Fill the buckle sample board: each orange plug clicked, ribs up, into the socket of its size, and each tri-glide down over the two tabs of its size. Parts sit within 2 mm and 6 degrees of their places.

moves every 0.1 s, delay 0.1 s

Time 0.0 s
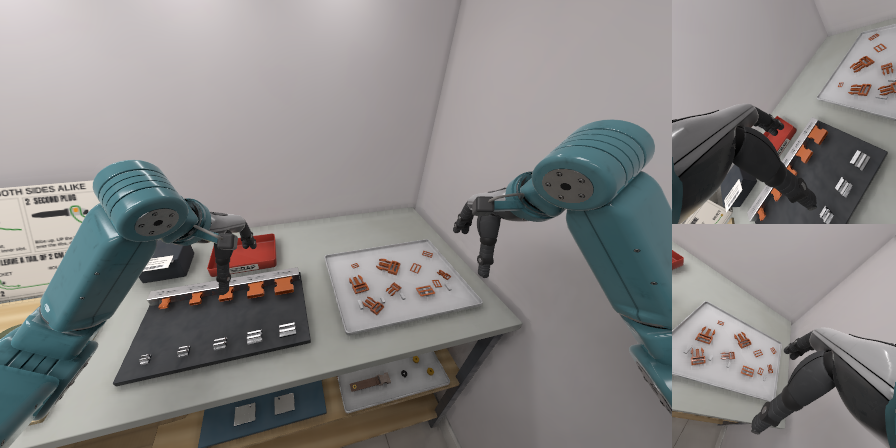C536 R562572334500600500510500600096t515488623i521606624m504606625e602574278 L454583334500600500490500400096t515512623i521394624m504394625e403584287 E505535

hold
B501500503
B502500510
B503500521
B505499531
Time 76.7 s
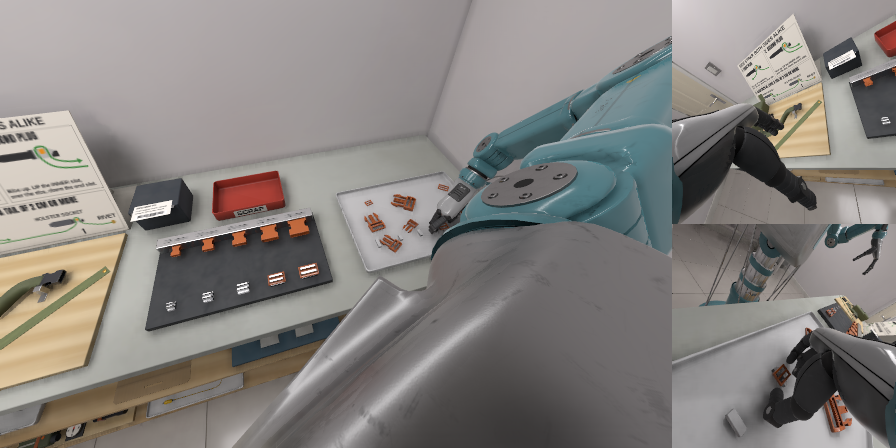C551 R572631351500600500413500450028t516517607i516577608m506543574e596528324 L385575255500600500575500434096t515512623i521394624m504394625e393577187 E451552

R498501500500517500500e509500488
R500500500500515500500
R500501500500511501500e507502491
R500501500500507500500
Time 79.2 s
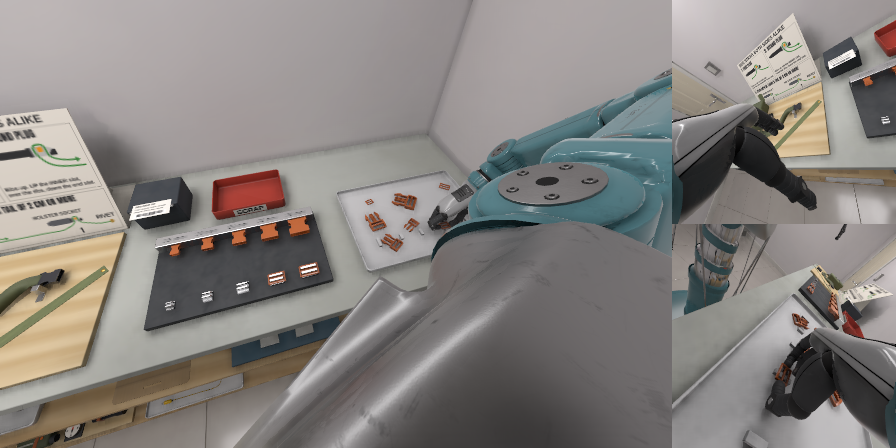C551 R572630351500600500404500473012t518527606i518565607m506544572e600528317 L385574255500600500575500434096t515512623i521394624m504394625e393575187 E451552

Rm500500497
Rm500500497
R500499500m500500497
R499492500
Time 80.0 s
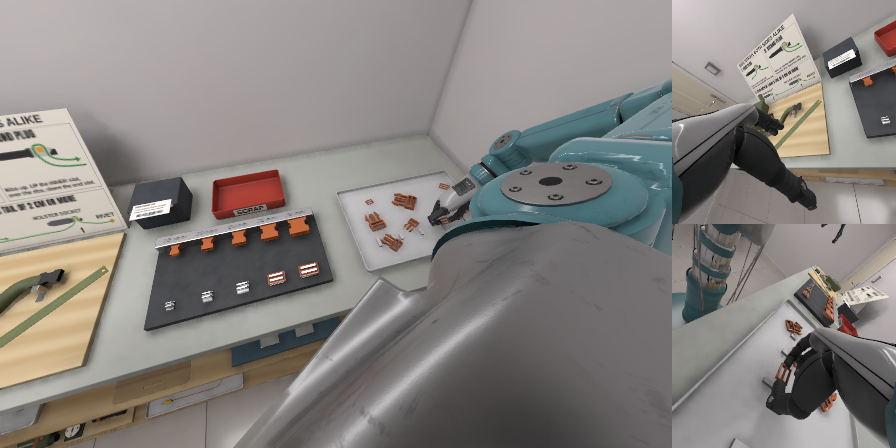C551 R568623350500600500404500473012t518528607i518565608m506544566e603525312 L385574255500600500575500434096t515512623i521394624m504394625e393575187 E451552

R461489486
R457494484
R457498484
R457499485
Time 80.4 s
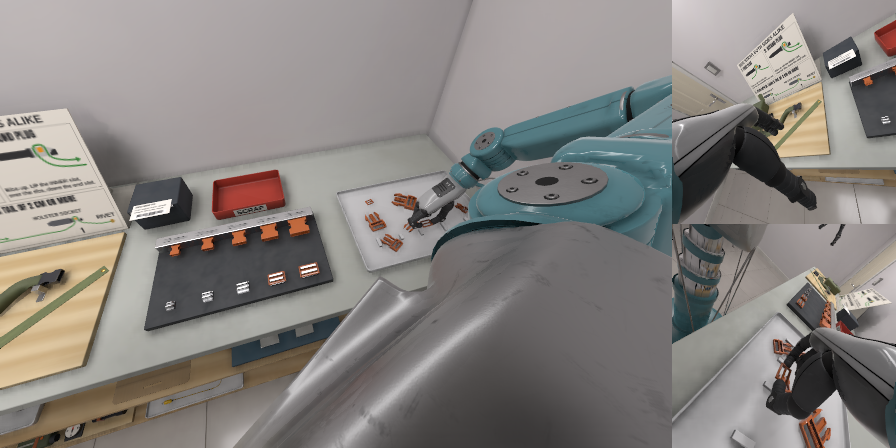C551 R550620343500600500404500473012t518528607i518565608m506545564e603523313 L385574255500600500575500434096t515512623i521394624m504394625e393575187 E451552

R458499486
R458499486
R458500485
R458502484
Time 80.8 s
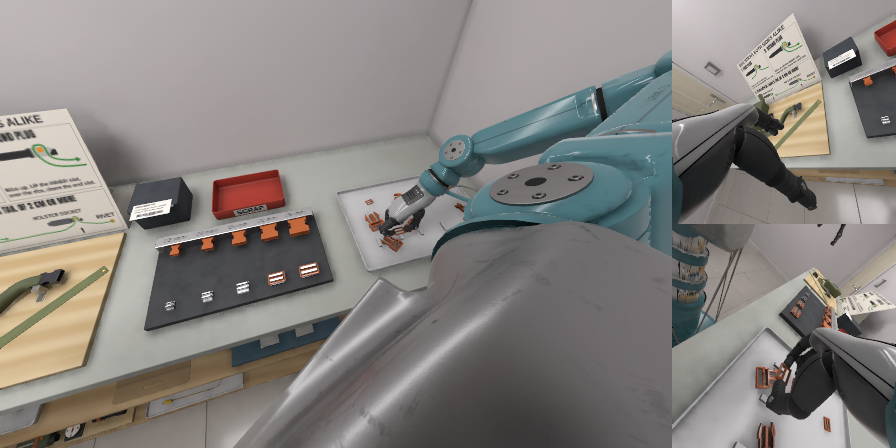C551 R532620337500600500404500473012t518528607i518565608m506545564e598523320 L385574255500600500575500434096t515512623i521394624m504394625e393575187 E451552

R458503482500499500500
R457503483
R457502484500500501500
R458500484
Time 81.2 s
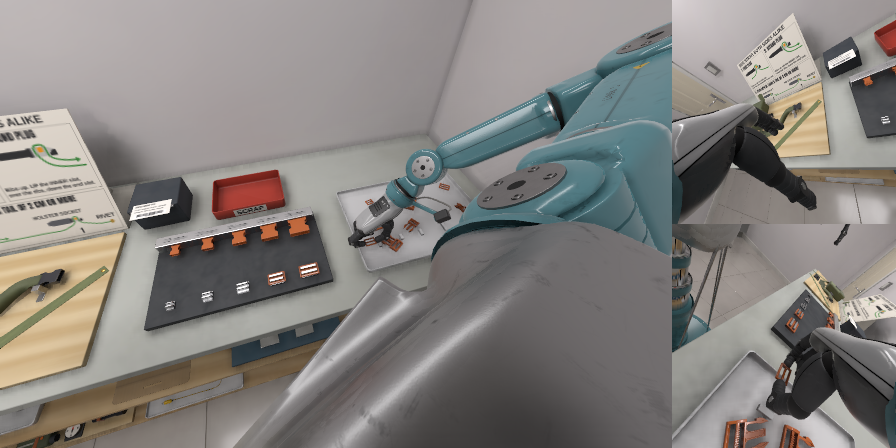C551 R514621330500600500404500472012t518528607i518565608m506545564e591528330 L385574255500600500575500434096t515512623i521394624m504394625e393575187 E451552

R458499484
R458498485500500500500
R457498487
R457499487
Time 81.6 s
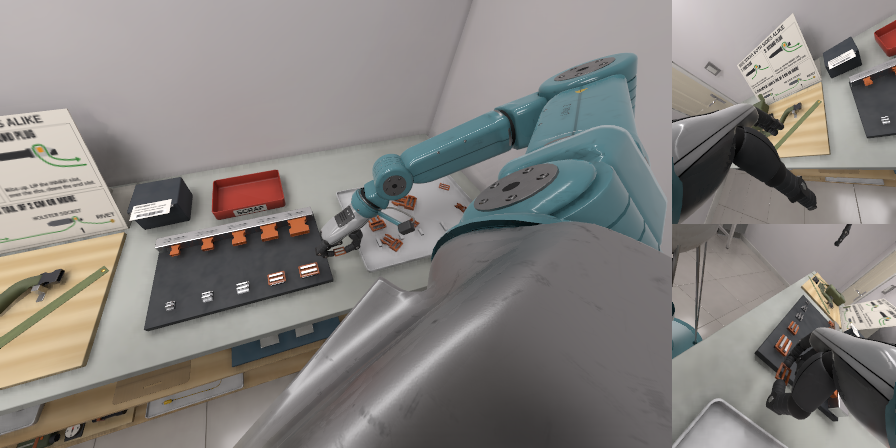C551 R495620324500600500404500472012t518528607i518565608m506545564e582542337 L385574255500600500575500434096t515512623i521394624m504394625e393575187 E451552

R457499486
R457499486
R458500486
R459501485
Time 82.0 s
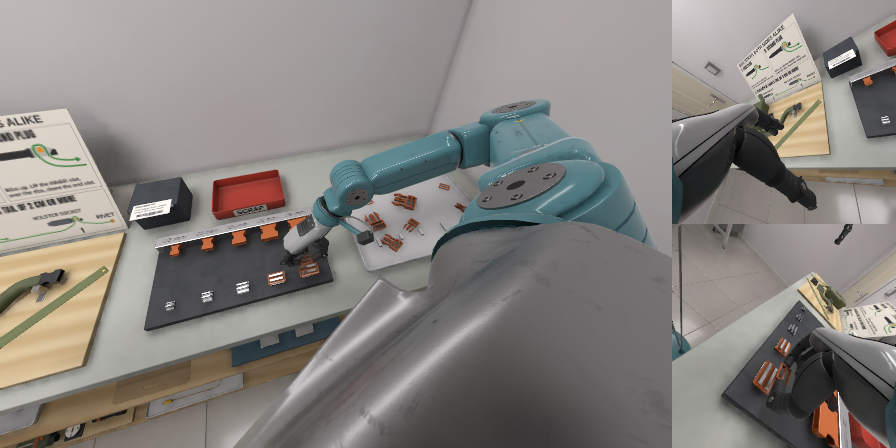C551 R476620317500600500404500472012t518528607i518565608m506545564e567558342 L385574255500600500575500434096t515512623i521394624m504394625e393575187 E451552

R460501485
R459501484
R457500484
R456499485500499500500
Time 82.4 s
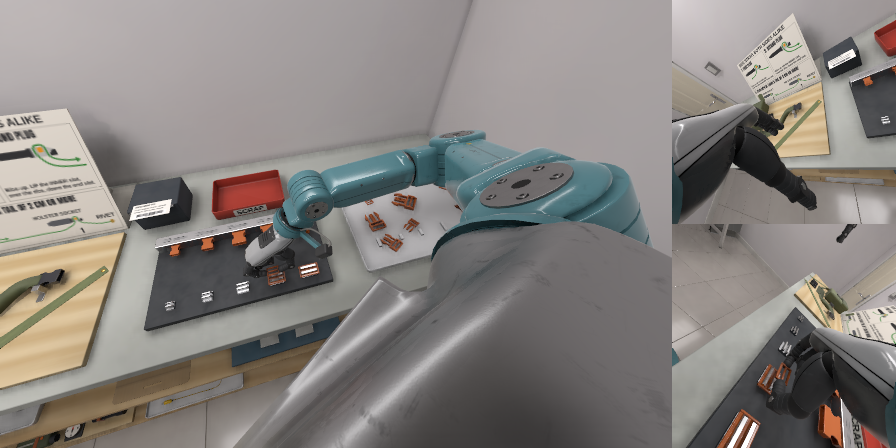C551 R458621311500600500404500472012t518528607i518565608m506545564e549570343 L385574255500600500575500434096t515512623i521394624m504394625e393575187 E451552

R456498486
R459500486
R462502486
R465505488
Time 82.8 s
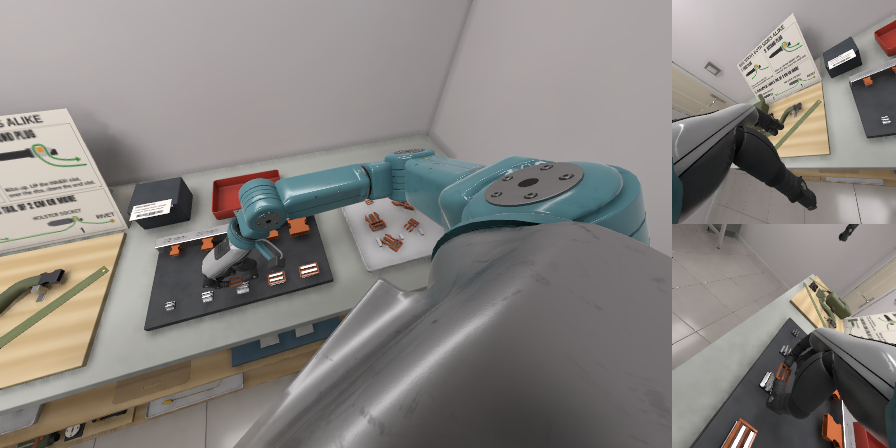C551 R440621305501600500404501471012t518528607i518565608m506545564e529576340 L385574255500600500575500434096t515512623i521394624m504394625e393575187 E451552

R469508489
R476508493
R483507496
R491504498
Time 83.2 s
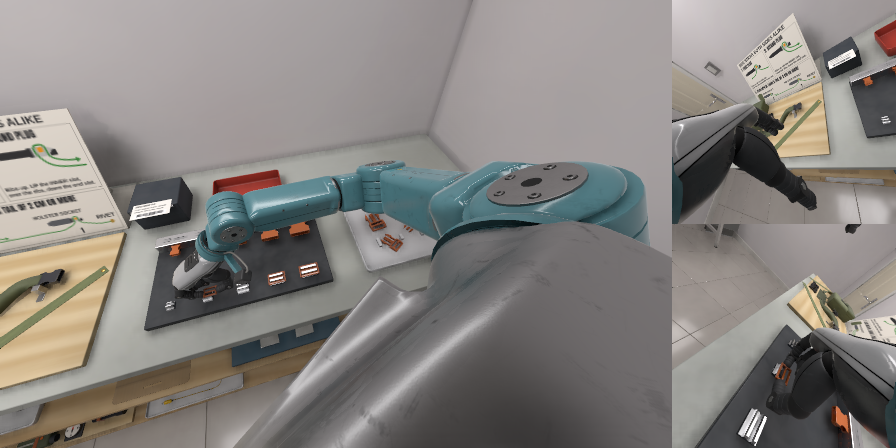C551 R429624302501600500404501471012t518528607i518565608m506545564e519579336 L385574255500600500575500434096t515512623i521394624m504394625e393575187 E451552

hold
hold
hold
R499502500
R498503500500501501500
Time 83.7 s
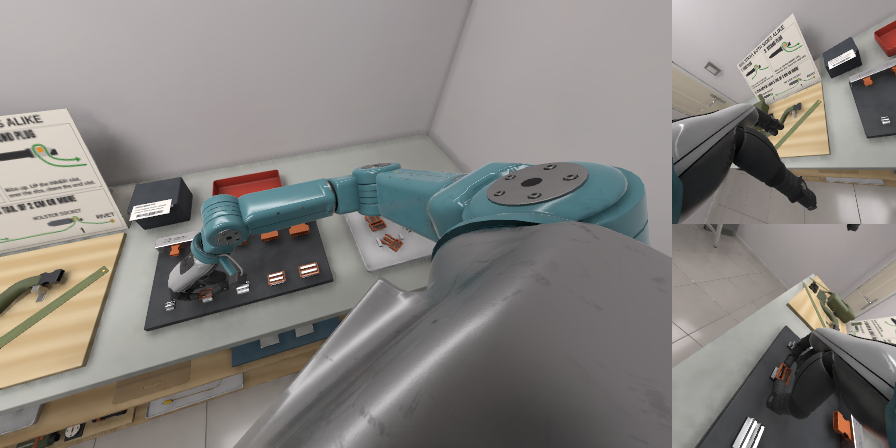C551 R428624301500600500404500471012t518528607i518565608m506545564e518579335 L385574255500600500575500434096t515512623i521394624m504394625e393575187 E451552

R498504500
R499503500500501500500
R500502500
hold
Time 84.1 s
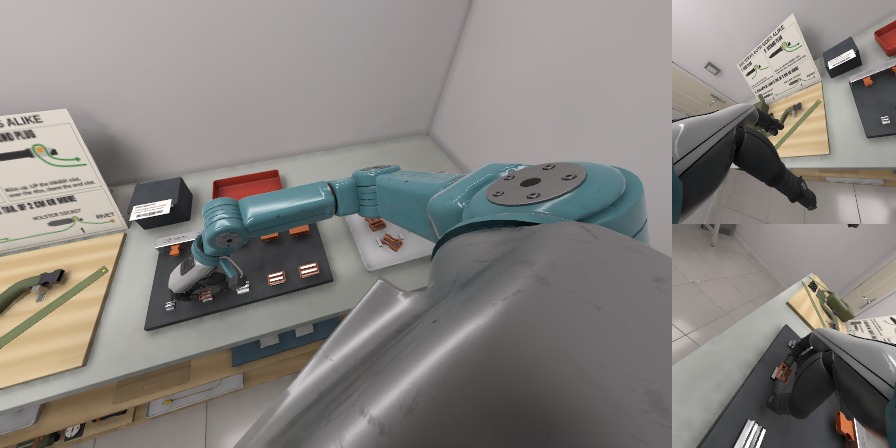C551 R428626301500600500404500472012t518528607i518565608m506545564e518580335 L385574255500600500575500434096t515512623i521394624m504394625e393575187 E451552

hold
hold
R499500500
R498501501
R498502500
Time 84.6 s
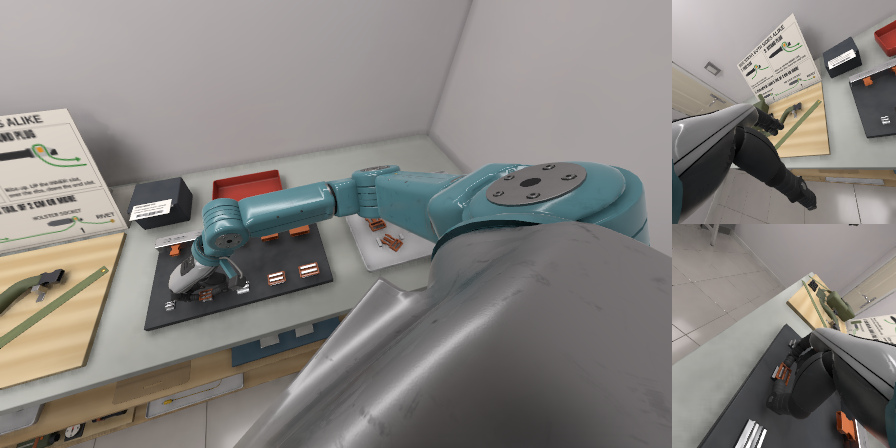C551 R427626301500600500404500472012t518528607i518565608m506545564e518580335 L385574255500600500575500434096t515512623i521394624m504394625e393575187 E451552

R499503500
R499504500
R499504501
hold
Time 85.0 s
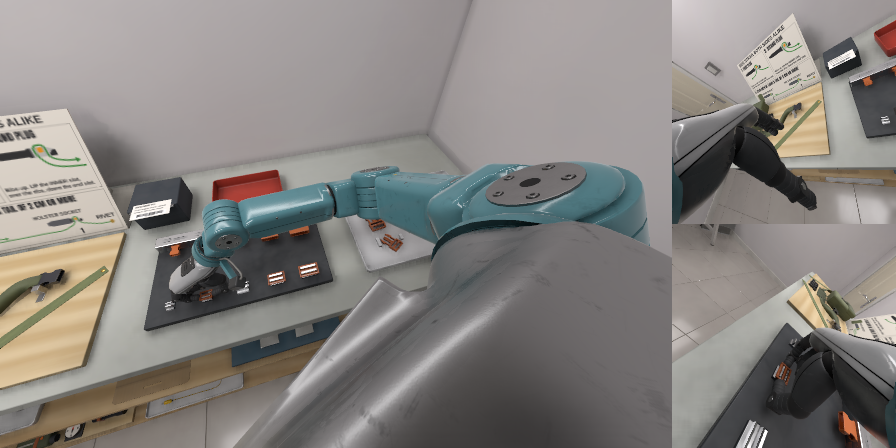C551 R427627302500600500404500472012t518527607i518565608m506545564e518580334 L385574255500600500575500434096t515512623i521394624m504394625e393575187 E451552

hold
R499501500t500502499i500497499
Rt500501500i500499500
Rt500499500i500501500
Ri500501500
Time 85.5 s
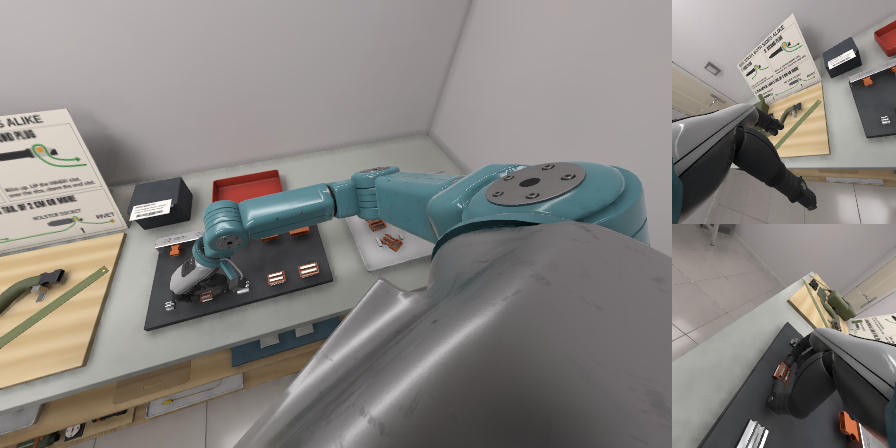C551 R427628302500600500404500472013t518527607i518565608m506545564e518580334 L385574255500600500575500434096t515512623i521394624m504394625e393575187 E451552

Rt499498500i500502500
Rt499497500i500503500
Rt499494500i500506500m500500502
Rt498491500i499507499m500499505
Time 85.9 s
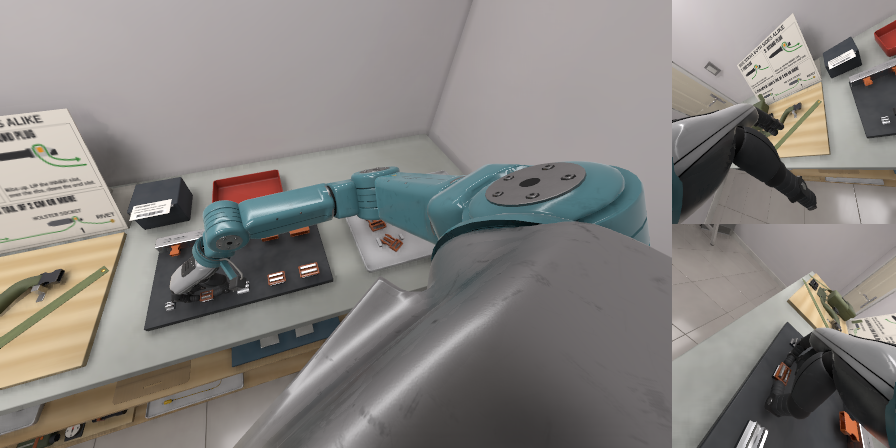C551 R427628302500600500404500473017t518524607i518568608m506545564e518580334 L385574255500600500575500434096t515512623i521394624m504394625e393575187 E451552

Rt499495499m500500506
Rt500499499m500500506
Rt500501500i499501500m500500505
Rt500501500
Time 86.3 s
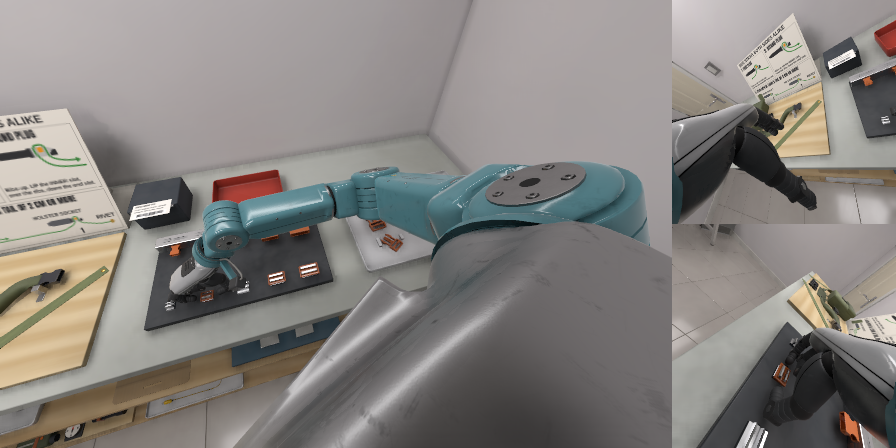C551 R427628302500600500404500473025t517519606i517574607m506544571e518580334 L385574255500600500575500434096t515512623i521394624m504394625e393575187 E451552

hold
Rm500500501
hold
R500499500
R500495500
R501490500
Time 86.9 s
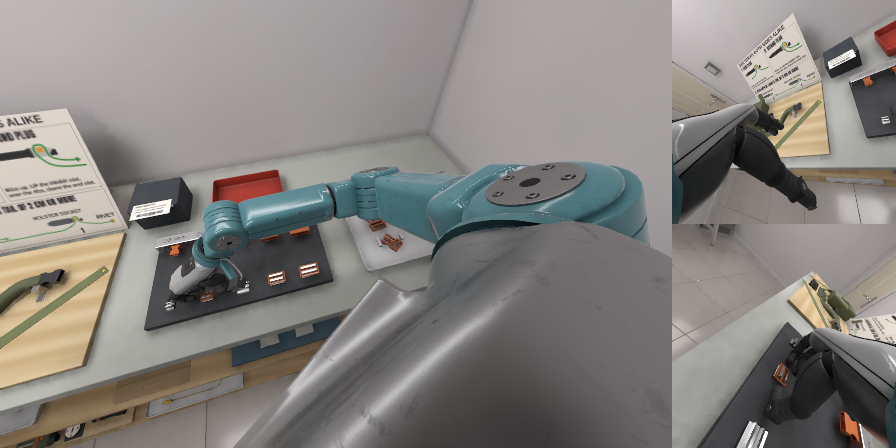C551 R427627302500600500404500472025t516519606i516574608m506544574e518580334 L385574255500600500575500434096t515512623i521394624m504394625e393575187 E451552

R501488500
R500488500
R500492500
hold
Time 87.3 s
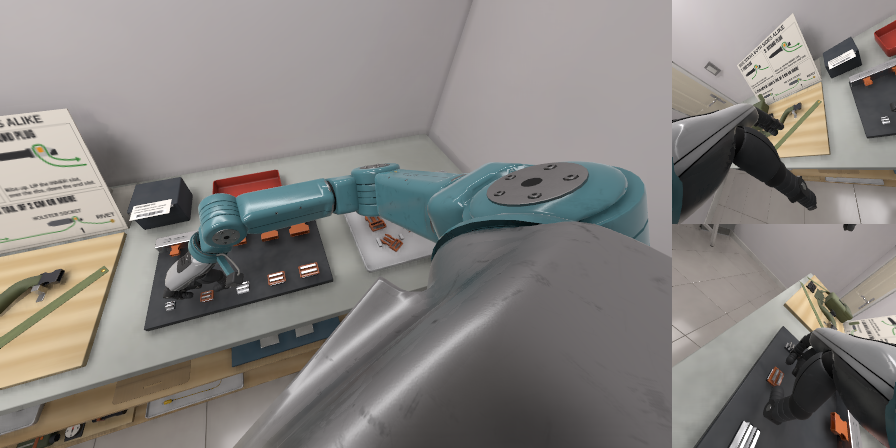C551 R427622301500600500404499473025t516519606i516574608m506544574e517578335 L385574255500600500575500434096t515512623i521394624m504394625e393575187 E451552

hold
hold
R505498503500502500500t500502500i500499500
R512494506500504500500t500504499i501496499m500500499
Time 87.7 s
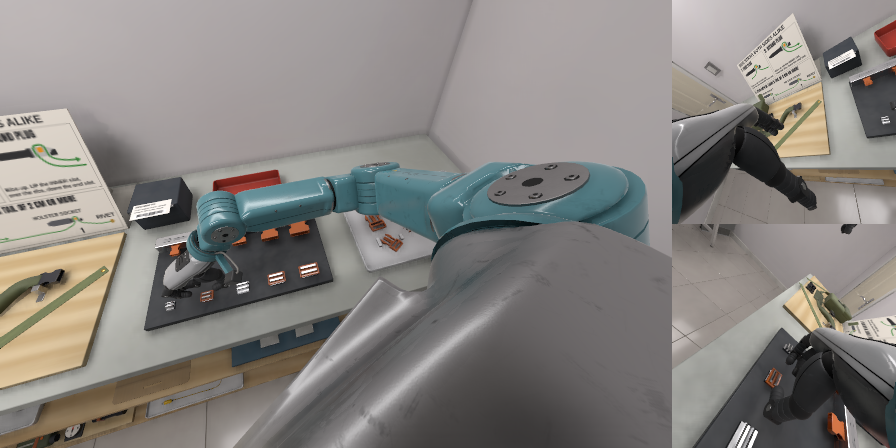C551 R428622302500600500404500474025t516519606i516574608m506544574e518578336 L385574255500600500575500434096t515512623i521394624m504394625e393575187 E451552

R521489510500507500500t500501500i500498500m500500501
R528486513500509500500t500502500i500497500m500499500
R534489517500512500500t501507499i501492498m500500498
R538494520500515499500t500501500i500499500m499500500
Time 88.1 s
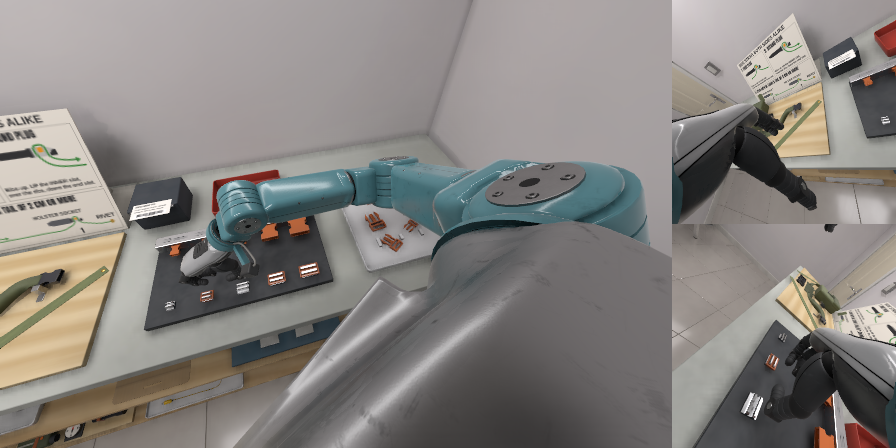C551 R440617308499600500401499487018t517523606i517569607m506543574e530576339 L385574255500600500575500434096t515512623i521394624m504394625e393575187 E451552

R541498522500517499500m500500501
R542498523500517500500
R543499522500517500500
R543500522500518499500
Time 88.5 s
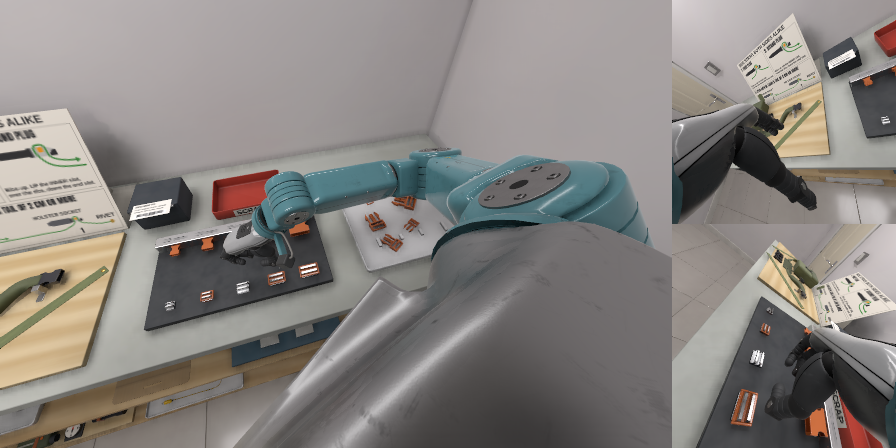C551 R458616317499600500401499513019t516523606i517570607m506543574e550572341 L385574255500600500575500434096t515512623i521394624m504394625e393575187 E451552

R541500523500518499500
R540498524500518499500
R542498523500518500500
R544499522500518500500
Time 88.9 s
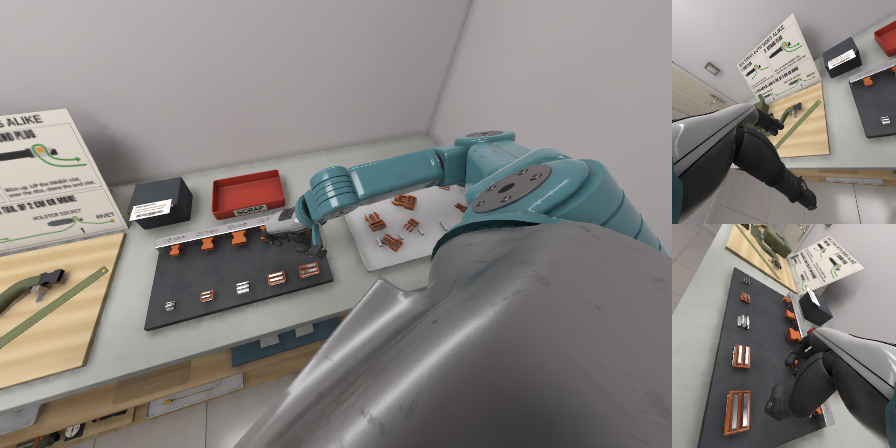C551 R476615327499600500408500539019t516523606i517570607m506543575e569562340 L385574255500600500575500434096t515512623i521394624m504394625e393575187 E451552

R544500521500517499500
R543501521500517499500
R543501521500518500500
R544500522500518500500
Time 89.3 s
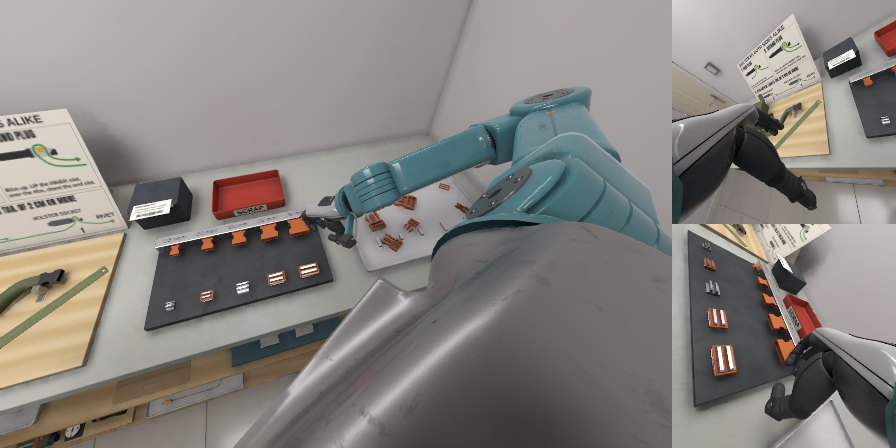C551 R495615336500600500421500562019t516523606i517570607m506543575e582542337 L385574255500600500575500434096t515512623i521394624m504394625e393575187 E451552

R543501523500518499500
R542503523500518499500e511464488
R541503523500518500500
R540502522500518500500
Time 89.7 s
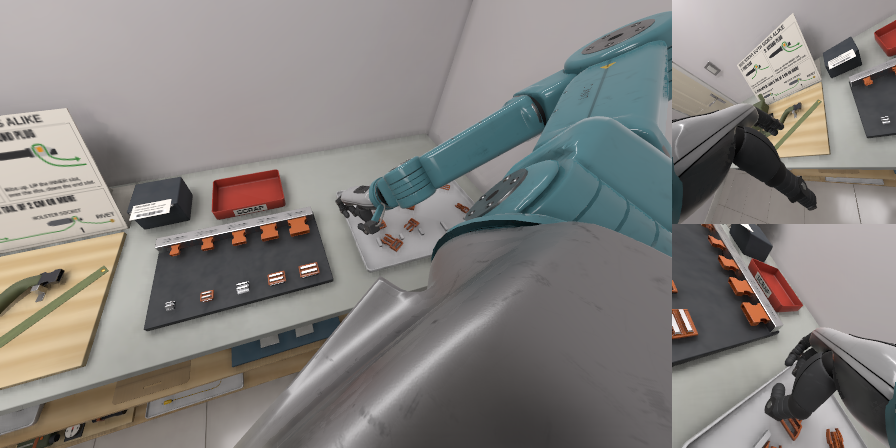C551 R514616346500600500440500580019t516523606i517570607m506543575e588525332 L385574255500600500575500434096t515512623i521394624m504394625e393576187 E451552

R541500522500518500500
R541498522500518500500
R541498523500518499500
R541499523500518499500
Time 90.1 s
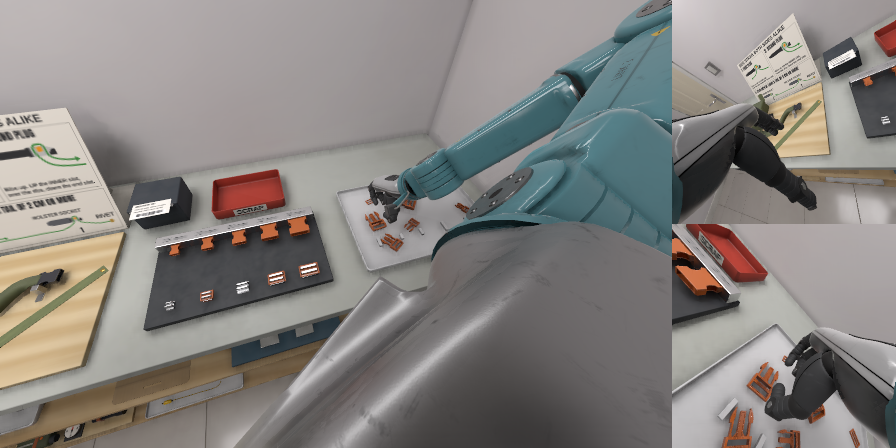C551 R531615356500600500464500593019t516523606i517570607m506543575e590514326 L385574255500600500575500434096t515512623i521394624m504394625e393575187 E451552

R538500524500518500500
R536501525500518500500
R536501525500518499500
R537501524500518499500
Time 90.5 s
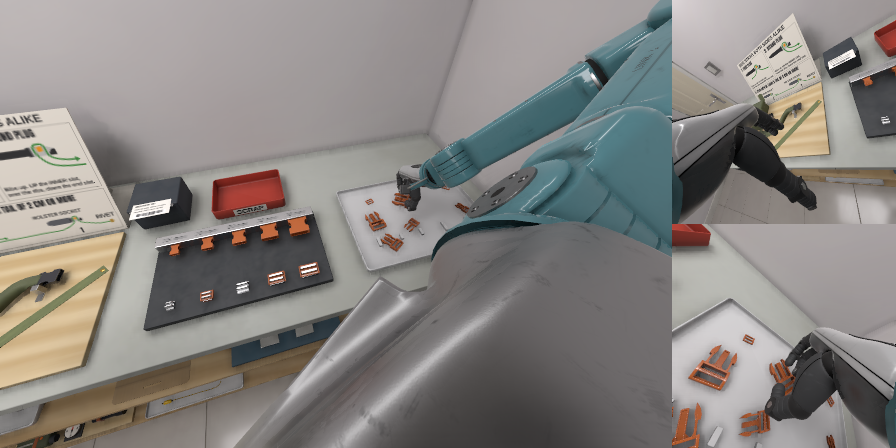C551 R548615366500600500491500600019t516523606i517570607m506543575e592510322 L385574255500600500575500434096t515512623i521394624m504394625e393575187 E451552

R537502523501517499500
R536504523501517500500
R535504524500518500500
R535505524500518499500
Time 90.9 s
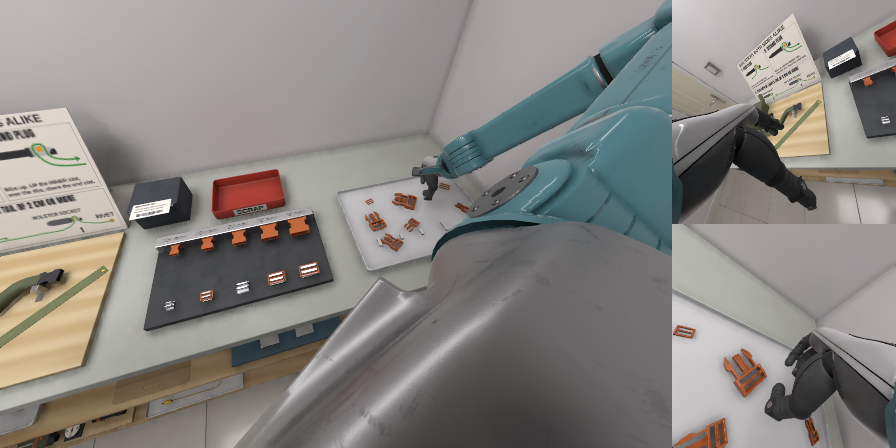C551 R564617376499600500517500599019t516523606i517570607m506543575e592510322 L385574255500600500575500434096t515512623i521394624m504394625e393575187 E451552

R534508524500516499500
R534511523500514500500
R531517520500512500500
R527520518501509499500
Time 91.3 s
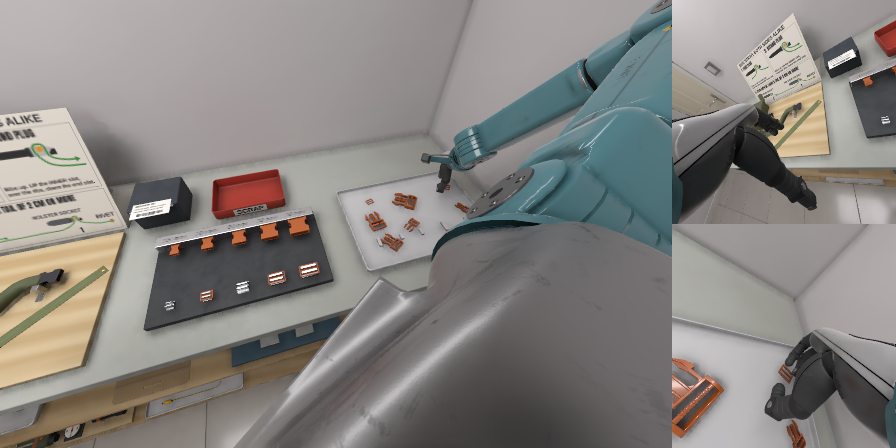C551 R578622386499600499538501592019t516523606i517570607m506543575e591515326 L385574255500600500575500434096t515512623i521394624m504394625e393575187 E451552

R520517515501506499500
R513511511500504500500
R507505505
R502501502
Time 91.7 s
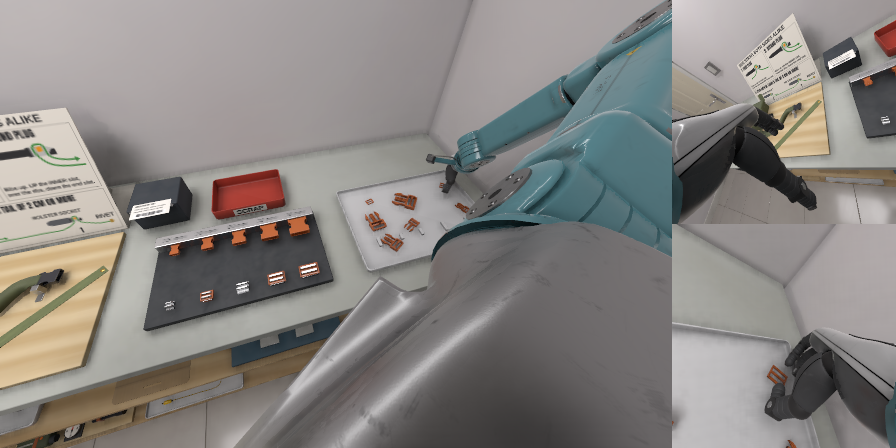C551 R585627391500600500544501590019t516523606i517570607m506543575e590521328 L385574255500600500575500434096t515512623i521394624m504394625e393575187 E451552

hold
hold
R500501500
R500502500
R500504500
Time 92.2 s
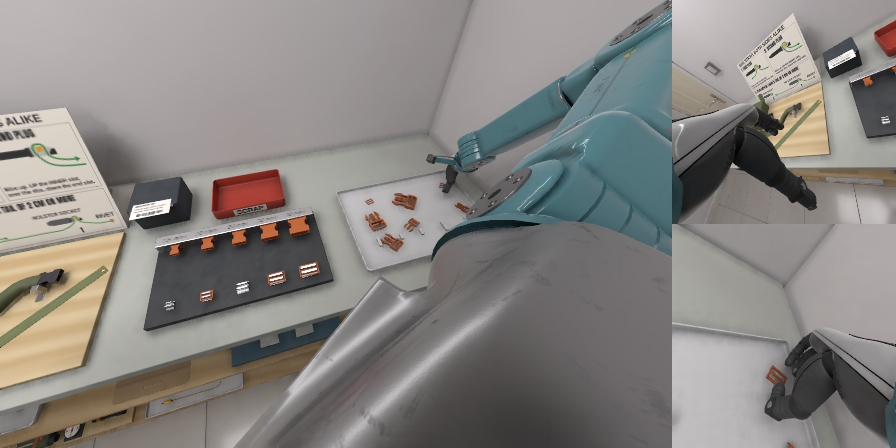C551 R585627391500600500544500590019t516523606i517570607m506543575e590521328 L385574255500600500575500434096t515512623i521394624m504394625e393575187 E451552

R500505500
R501505501
R501505501
R500505500
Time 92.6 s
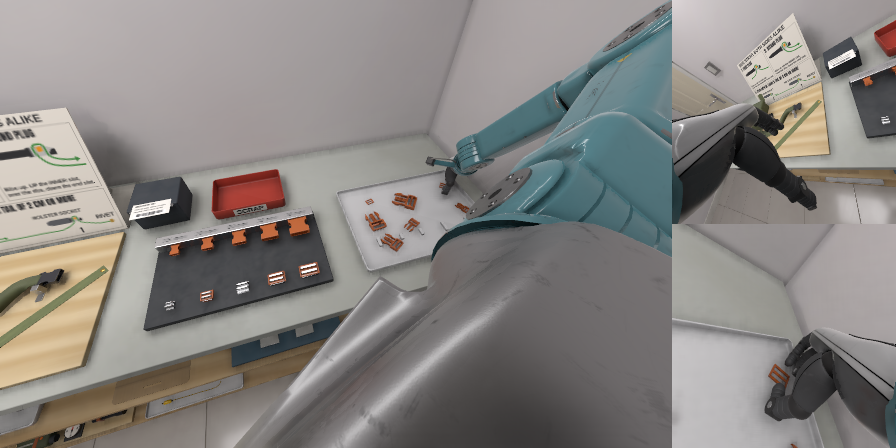C551 R585630391500600500544500590019t516523606i517570607m506543575e590523329 L385574255500600500575500434096t515512623i521394624m504394625e393575187 E451552

hold
R500501500
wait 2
R501501501
R502501501
R502501501i500501501
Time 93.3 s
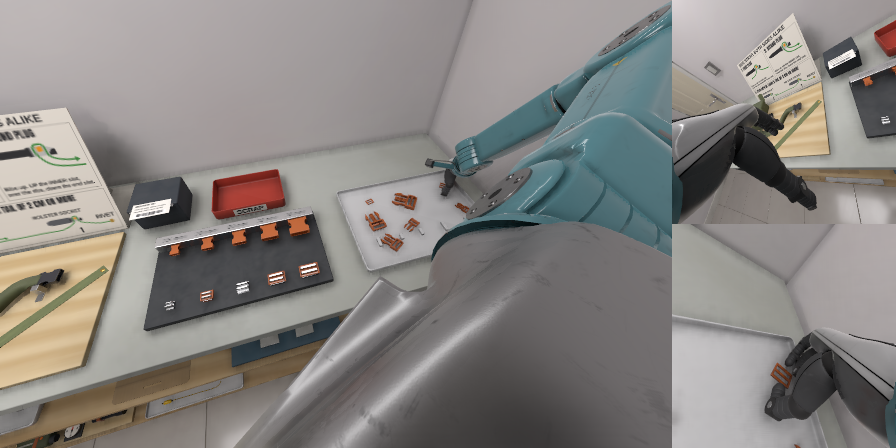C551 R585631391500600500544500590019t516523606i517570607m506543575e590524329 L385574255500600500575500434096t515512623i521394624m504394625e393575187 E451552

R502502501i500502501
hold
hold
Rt501502500i500499501
Rt501505500i500496501
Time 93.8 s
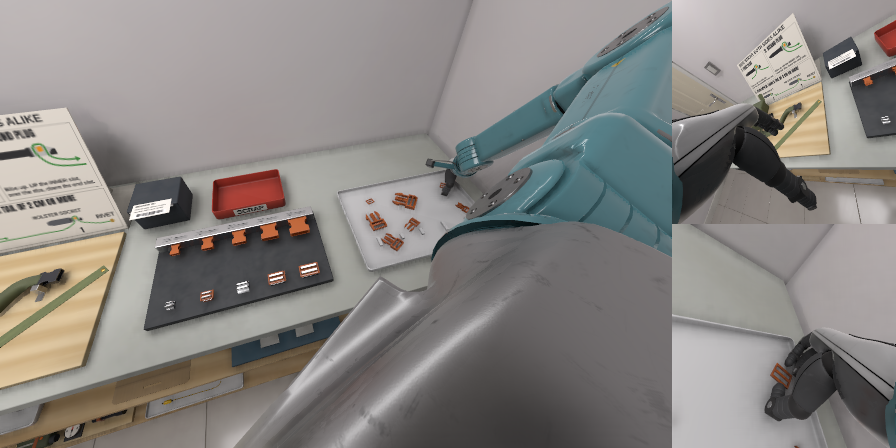C551 R585631392500600500544500590018t516523606i517569607m506543575e590524330 L385574255500600500575500434096t515512623i521394624m504394625e393575187 E451552

hold
Ri500495500
R499502499500500500500t500502500i500495500
Rt500502500
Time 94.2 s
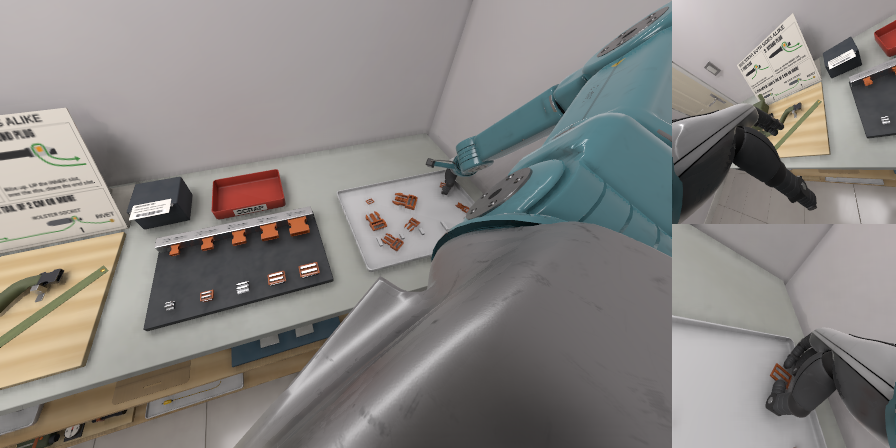C551 R586631392500600500544500590011t517528606i518564607m506543574e590524329 L385574255500600500575500434096t515512623i521394624m504394625e393575187 E451552

Rt500502501i500496501
Rt500499500i500500501
Rt500501499i500498499m500500498
R500502499m500500497
Rt501503499i501497499m500500497
Rm500500497
